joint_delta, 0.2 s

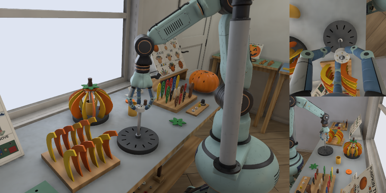R joints -38 0 121 -8 53 -94, 284 212 178, 1 -2 -100, -72 70 -1, 43, tips 0 -29 147, 25 15 147, -26 15 147. Torso joints 260. Base. Camera -187 856 564, 53 -75 -40, -80 -60 8

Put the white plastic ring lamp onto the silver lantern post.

R501504505499490501486t500499500i493499498m507499498 B500500500
